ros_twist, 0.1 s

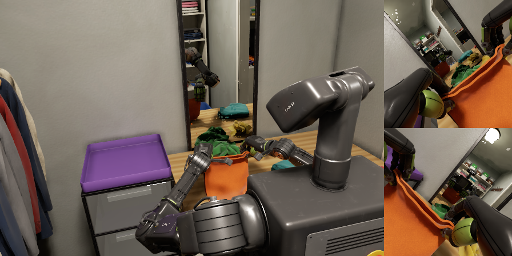R 662 -86 954, 53 19 -83, 78 28 56, 2, tips 16 39 124, 22 57 125, 3 55 125, -13 51 122, -28 53 109. L 661 76 955, 53 -20 -83, -78 28 -56, 1, tips 14 -38 124, 20 -55 126, 4 -55 126, -13 -48 122, -27 -49 109. Base. Camera -396 346 1580, 90 -17 -40, -22 -97 -6

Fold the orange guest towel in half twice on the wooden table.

right_twist: {linear: {x: 0.007, y: 0.001, z: -0.045}, angular: {x: 0.01, y: -0.07, z: 0.00}}
right_gripper: {position: 0.000}
right_thumb: {thumb_x: 0.000, thumb_y: 0.000, thumb_z: 0.000}
right_index: {index_x: 0.000, index_y: 0.000, index_z: 0.000}
right_middle: {middle_x: 0.000, middle_y: 0.000, middle_z: 0.000}
right_ring: {ring_x: 0.000, ring_y: 0.000, ring_z: 0.000}
right_little: {little_x: 0.000, little_y: 0.000, little_z: 0.000}
left_twist: {linear: {x: 0.004, y: 0.004, z: -0.041}, angular: {x: -0.01, y: -0.11, z: -0.01}}
left_gripper: {position: 0.000}
left_thumb: {thumb_x: 0.000, thumb_y: 0.000, thumb_z: 0.000}
left_index: {index_x: 0.000, index_y: 0.000, index_z: 0.000}
left_middle: {middle_x: 0.000, middle_y: 0.000, middle_z: 0.000}
left_ring: {ring_x: 0.000, ring_y: 0.000, ring_z: 0.000}
left_little: {little_x: 0.000, little_y: 0.000, little_z: 0.000}
cmd_vel: {linear: {x: 0.000, y: 0.000}, angular: {z: 0.00}}
